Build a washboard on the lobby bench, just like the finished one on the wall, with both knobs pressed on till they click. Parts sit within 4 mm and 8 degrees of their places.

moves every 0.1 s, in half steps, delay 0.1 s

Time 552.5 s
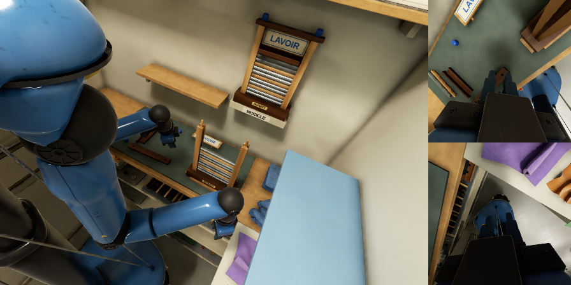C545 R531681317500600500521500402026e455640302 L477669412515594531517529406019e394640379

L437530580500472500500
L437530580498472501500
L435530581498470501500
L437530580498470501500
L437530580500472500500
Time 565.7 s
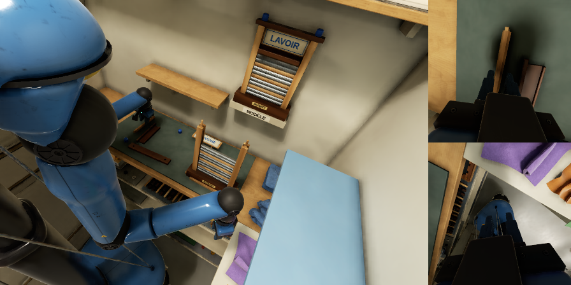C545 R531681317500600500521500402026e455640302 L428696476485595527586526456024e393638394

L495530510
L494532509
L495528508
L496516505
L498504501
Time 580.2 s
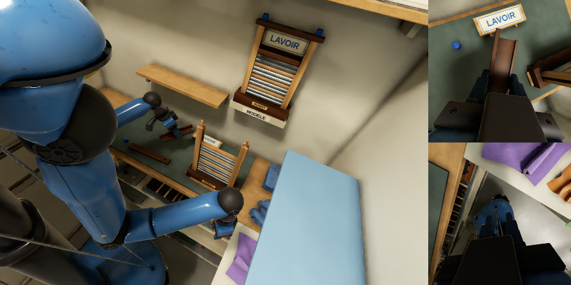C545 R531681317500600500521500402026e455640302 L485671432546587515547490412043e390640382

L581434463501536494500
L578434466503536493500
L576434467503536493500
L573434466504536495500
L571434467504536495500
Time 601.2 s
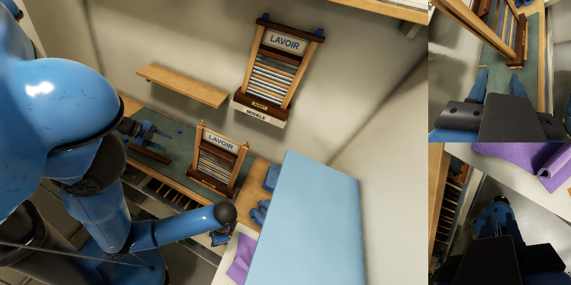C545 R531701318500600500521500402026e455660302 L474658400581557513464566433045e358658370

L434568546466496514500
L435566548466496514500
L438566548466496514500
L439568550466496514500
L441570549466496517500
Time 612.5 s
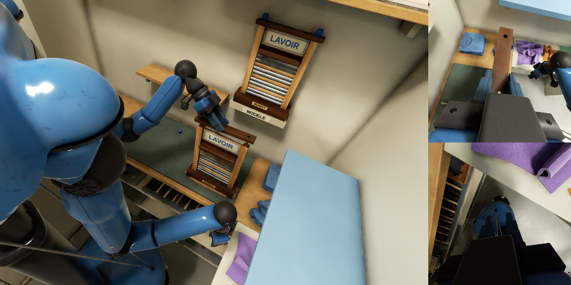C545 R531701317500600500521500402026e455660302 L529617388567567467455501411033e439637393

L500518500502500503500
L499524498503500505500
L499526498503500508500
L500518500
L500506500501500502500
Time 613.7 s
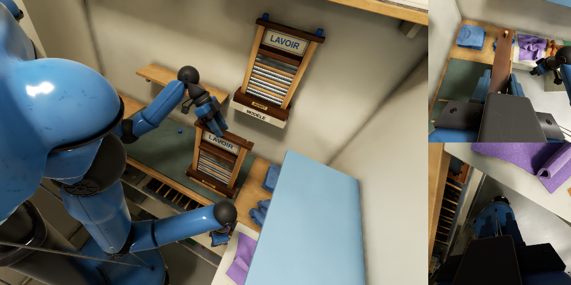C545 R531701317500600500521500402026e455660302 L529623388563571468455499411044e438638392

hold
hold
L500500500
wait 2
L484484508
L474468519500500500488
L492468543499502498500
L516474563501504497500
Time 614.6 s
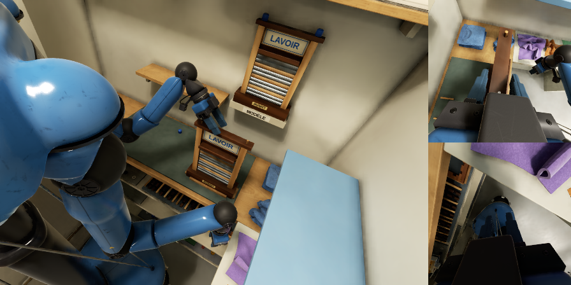C545 R531701317500600500521500402026e455660302 L526620390563571468455499411046e438638394

L531476572508508495500
L534478569517512494500
L514494553526514496500
L487512536532514499500
L465532531535512504500
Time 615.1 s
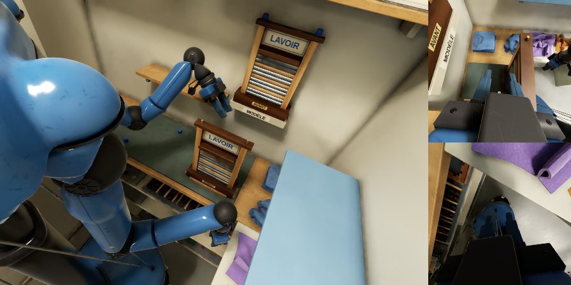C545 R532701318500600500521500402026e455660302 L532615408563572470447512416034e443629403

L451548535535510507500
L442562543532508510500
L439570550532508513500
L441576553530508514500
L441578553528506515500
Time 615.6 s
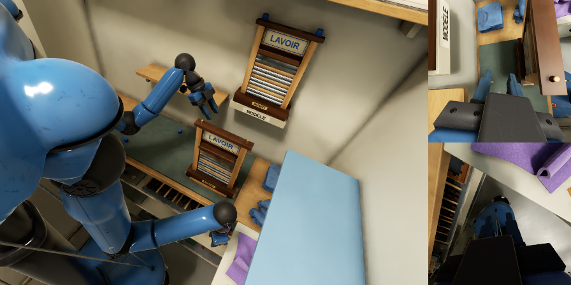C545 R531701317500600500521500402026e455660302 L519629419555583489437533429034e436637401

L441576553527506516500
L444576554525506517500
L445576556526506519500
L446578557525506522500
L447578559524504523500
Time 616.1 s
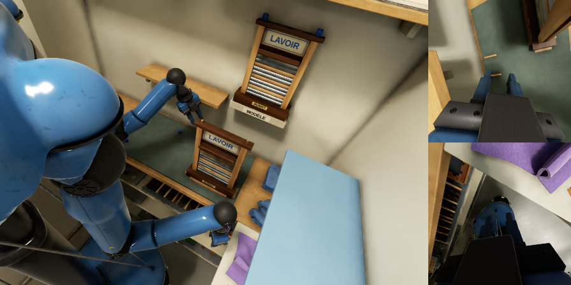C545 R531701317500600500521500402026e455660302 L503650434541591508427539443034e423646399

L452578559524504523500
L453578558525506525500
L455576556524506527500
L460570553523506528500
L468564551521506529500
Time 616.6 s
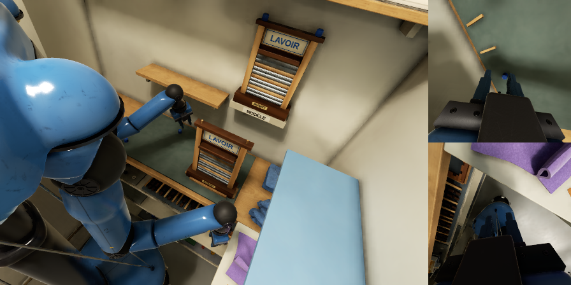C545 R531701317500600500521500402026e455660302 L489673451520594528416531456034e415651397

L475560546519506531500
L481554541519506531500
L486548535519506531500
L493540530516506530500
L498530523514504526500
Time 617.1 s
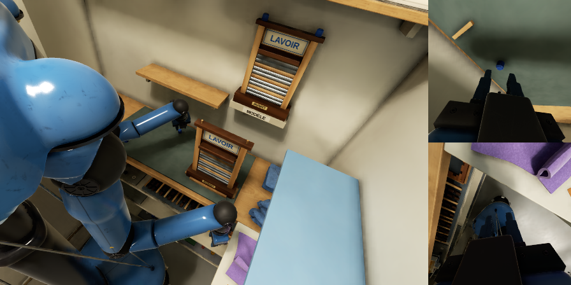C545 R531701318500600500521500402026e455660302 L482689463496589545407512466034e417650397

L502520515511504521500
L501510506505502511500
hold
L500500500500500500500
hold
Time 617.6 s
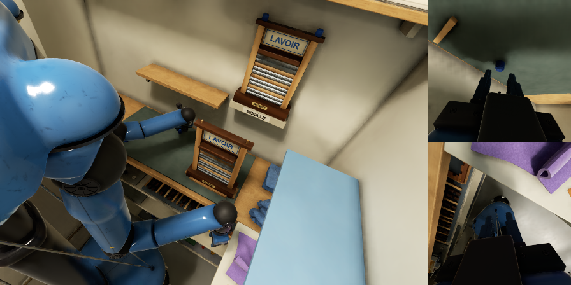C545 R531701318500600500521500402026e455660302 L482694467483584552405500469034e422647398

hold
L495518510
L490538522
L490542525
L492534521
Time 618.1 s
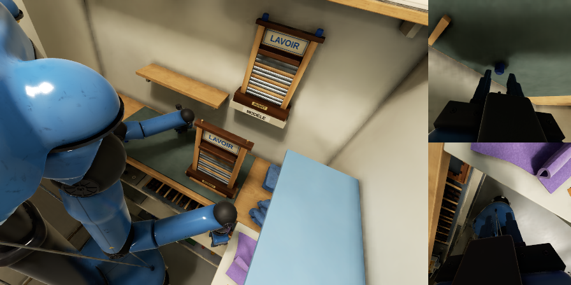C545 R531701317500600500521500402026e455660302 L481698470483584552405500469034e422647400

L496518512
L499504503
hold
L502498499500500500466
hold
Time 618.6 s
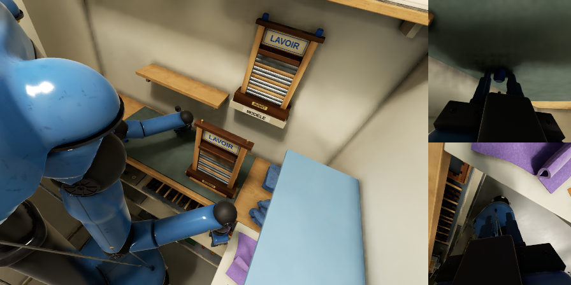C545 R531701317500600500521500402026e455660302 L480703473483584552405500469034e422646401

L500500500
hold
hold
hold
hold
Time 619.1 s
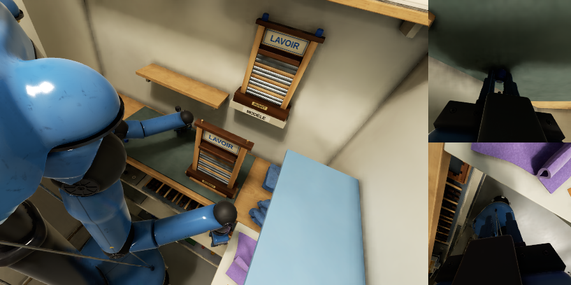C545 R531701318500600500521500402026e455660302 L480703473483584551405500469021e422646401

hold
L500478488501506497500
L498454475502512496500
L500442455501520494500
L505438440501528494500
L512436436501534494500
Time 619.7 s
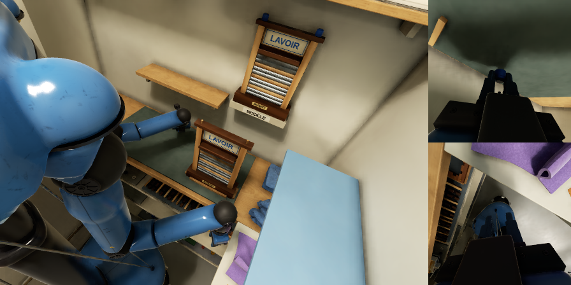C545 R531701318500600500521500402026e455660302 L481695467490584553402503478021e417651396

L518436439500532493500
L520444450499528494500
L519458462498522497500
L512476481499512498500
hold
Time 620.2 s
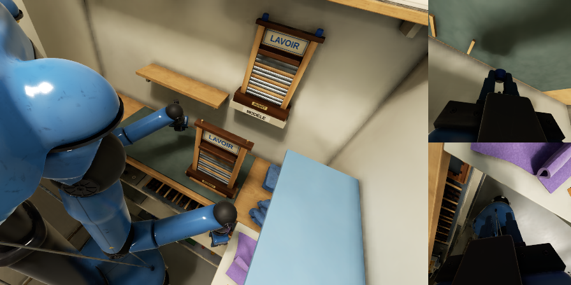C545 R531701317500600500521500402026e455660302 L485679452510584553401508506021e410655389

hold
L500500500
L502496496
L513478480499510498500
L525456465497522495500
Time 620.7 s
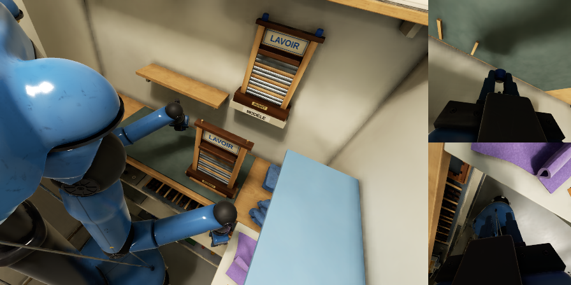C545 R531701318500600500521500402026e455660302 L486677450512584553401509508021e410655389

L538438455494528494500
L549428450494532494500
L558426449494534494500
L562426452492534495500
L564426455490534495500
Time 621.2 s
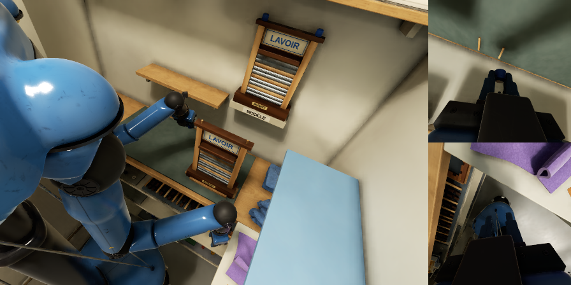C545 R531701317500600500521500402026e455660302 L499659437530585542408515536021e416652389

L566428459490534495500
L568430462490534495500
L572430464490534495500
L573430466490534495500
L573432466489534493500
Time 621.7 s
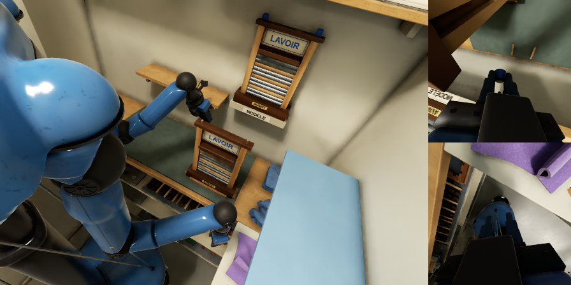C545 R531701317500600500521500402026e455660302 L518639426545587521425523562021e433642394

L573434466490534492500
L572436464493534493500
L570438454496534493500
L564444441501534494500
L550456426510530496500
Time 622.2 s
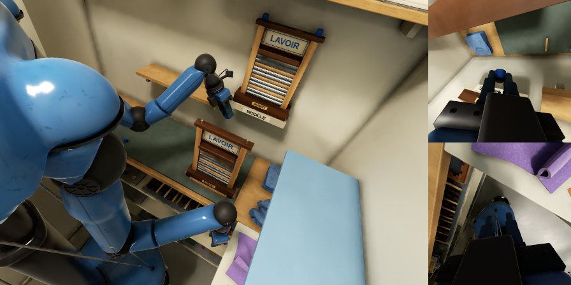C545 R531701318500600500521500402026e455660302 L538622415553585499450531581021e448626397

L535466412517524497500
L520476405523516500500
L512482403526512500500
L508488403527508502500
L505492410527504505500
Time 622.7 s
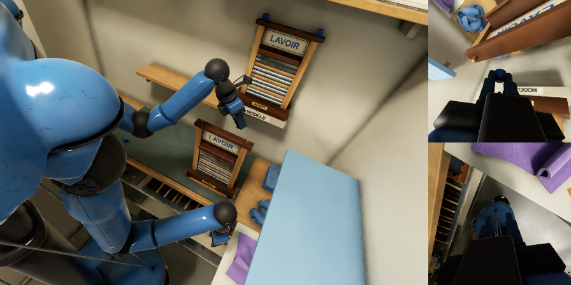C545 R531701317500600500521500402026e455660302 L545614389554584506467515593021e456620384

L511500432522502505500
L517506459514502503500
L511506484
L503502498
hold
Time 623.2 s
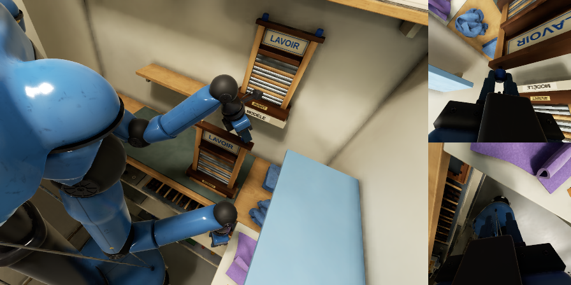C545 R531701317500600500521500402026e455660302 L548615376551584517469500595021e458618370

hold
L511500503502500499500
L523502507
L521504508
L513506506
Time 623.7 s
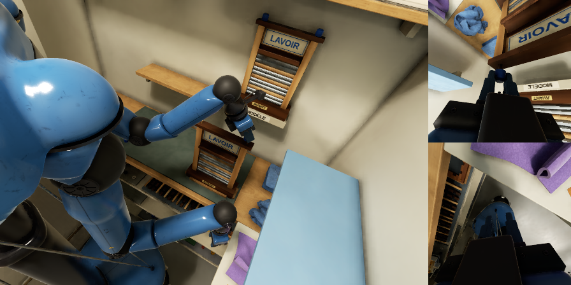C545 R531701317500600500521500402026e455660302 L551615377552584517469500595021e459616371

L505506504
L501508502
L499510498
L499510498
hold
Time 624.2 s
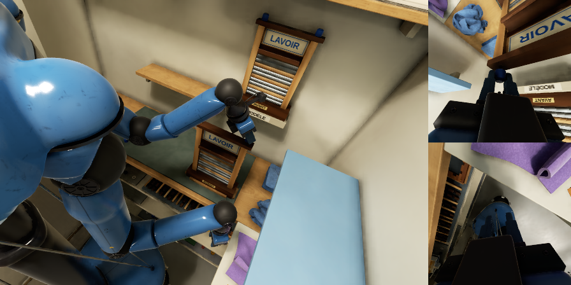C545 R531701317500600500521500402026e455660302 L552617378552584517469500595021e459616371

L500502500
hold
hold
L500504500
L500512500
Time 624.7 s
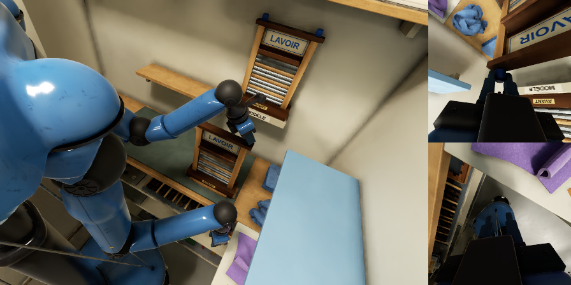C545 R531701318500600500521500402026e455660302 L553618378552584517469500595021e458617371

L500514500
L500512500
hold
hold
L501502502
L501496502
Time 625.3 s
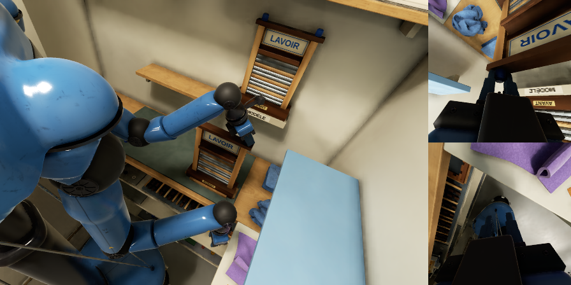C545 R531701317500600500521500402026e455660302 L552620378552584517469500595021e458618371

L501494502
L500494500502500499500
hold
hold
hold
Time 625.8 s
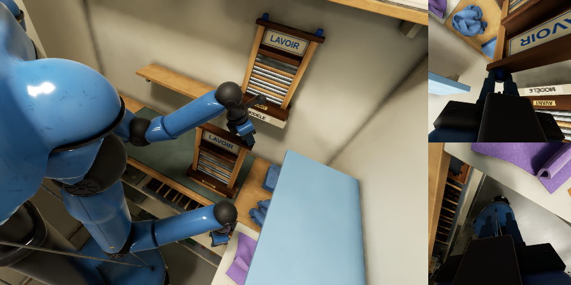C545 R531701317500600500521500402026e455660302 L553619378552584517469500595021e458617371

hold
L500502500
L498506501500500500515
L498504501502500499514
hold
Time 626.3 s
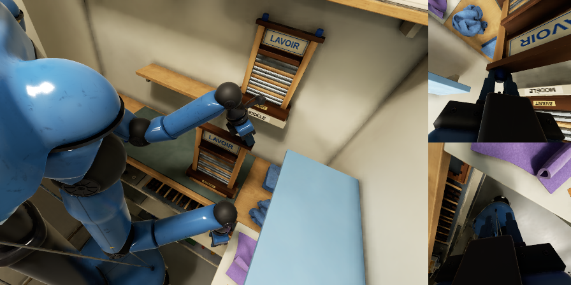C545 R531701317500600500521500402026e455660302 L553620378552584517469500595021e458618371

hold
hold
hold
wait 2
L487478494
L472460496
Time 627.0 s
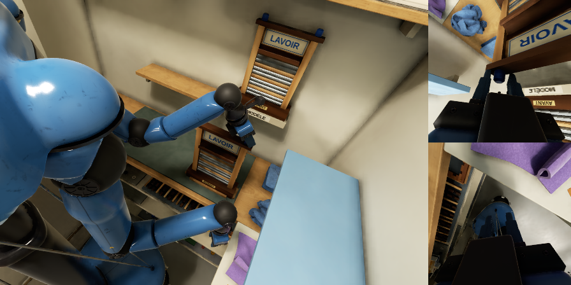C545 R531701317500600500521500402026e455660302 L553620378552583518469499595035e457618371

L456458516504494495500
L441468542509486492500
L429478561511480488500
L421488573511476488500
L417498578511472488500
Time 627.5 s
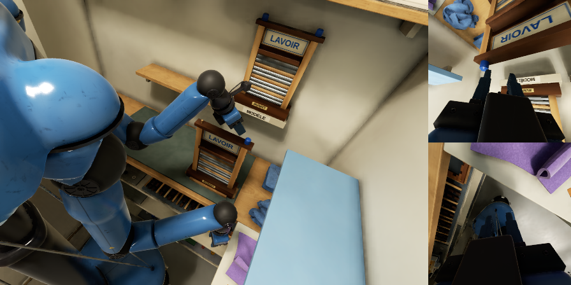C545 R531701317500600500521500402026e455660302 L539611385555579527460497592035e453624372

L416504576510470489500
L415516575508468490500
L415524572506466491500
L414532570506464494500
L415540568504464495500
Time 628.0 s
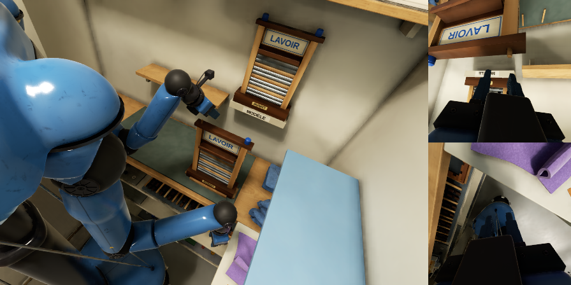C545 R531701317500600500521500402026e455660302 L516613406553570548436496576035e440638377

L414548563502464496500
L417554559501462497500
L417558557501462497500
L417562552502462499500
L418566547500462500500
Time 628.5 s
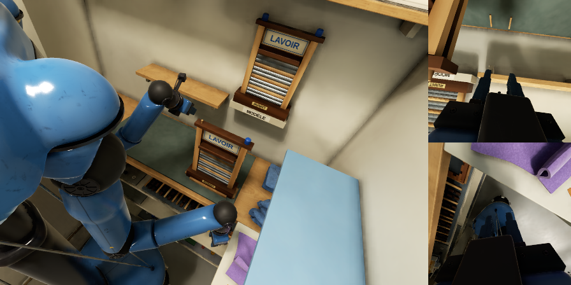C545 R531701317500600500521500402026e455660302 L493627423536567565414498550035e423650380

L419570541498462501500
L419572537498464501500
L420572534499464503500
L418574530499462503500
L420576527499462503500
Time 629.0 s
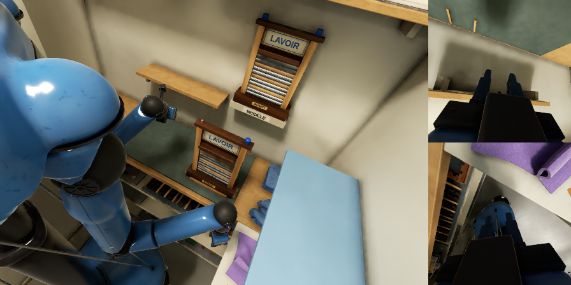C545 R531701317500600500521500402026e455660302 L470646435511568573401498517035e403657380

L418576520500462504500
L418576516500464504500
L419576511502464503500
L419574506504462502500
L417574500504462502500
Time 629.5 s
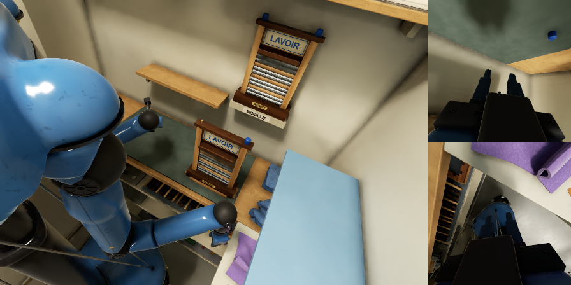C545 R531701317500600500521500402026e455660302 L448668440483567572402495481035e387660378

L418572493506464501500
L418568483507464500500
L420564477507464500500
L430552475508470497500
L447538476508476497500
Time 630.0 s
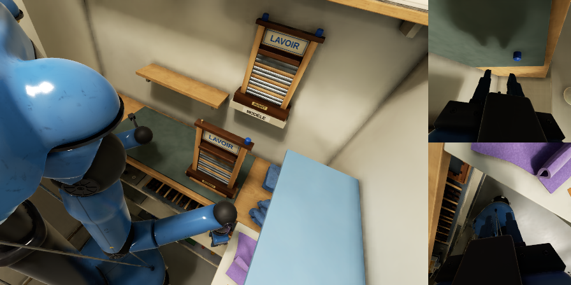C545 R531701317500600500521500402026e455660302 L425688438458563565415497448035e374660374

L472520485503486498500
L492506495
hold
hold
hold
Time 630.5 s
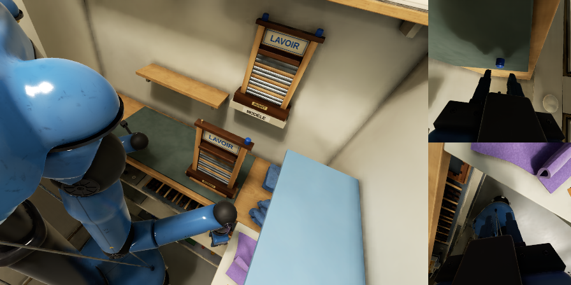C545 R531701317500600500521500402026e455660302 L417693434452562562421500438035e370660372

hold
L487512513
L478526525
L476530529
L479526527
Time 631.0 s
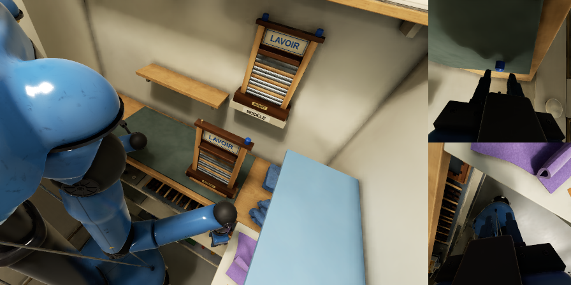C545 R531701317500600500521500402026e455660302 L414697438451562562421500438035e369660371

L480524524
L482522521
L489512512
hold
hold
